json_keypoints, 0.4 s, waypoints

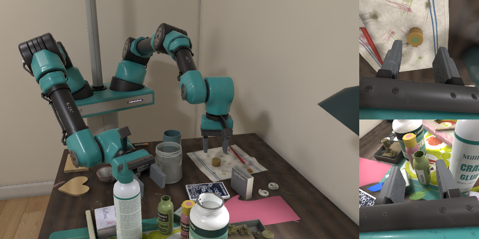R 946 -227 859, 99 8 -14, 8 -100 0, 50. L 832 71 825, 0 -1 -100, -57 -82 1, 50. Camera 1478 -510 1258, -77 53 -37, 56 83 1
{"right": {"points": [827.4, -236.7, 876.3, 942.9, -191.9, 859.1, 948.6, -262.1, 859.1]}, "left": {"points": [832.5, 71.9, 945.4, 812.2, 42.3, 825.6, 852.5, 100.1, 825.2]}}

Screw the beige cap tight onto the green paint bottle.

{"right": {"points": [884.2, -224.6, 830.6, 1002.0, -186.5, 813.1, 1003.7, -257.0, 813.2]}, "left": {"points": [837.4, 76.4, 898.1, 817.2, 46.9, 778.3, 857.5, 104.6, 777.9]}}
